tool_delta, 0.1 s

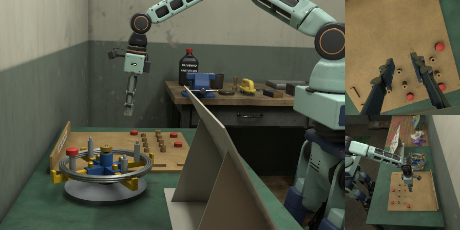R -136 268 1341, -12 99 0, -1 0 100, 40. Base. Camera 1249, 1 21 98, 100 -4 0

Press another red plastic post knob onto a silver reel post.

R493536506499499503500 B500500500
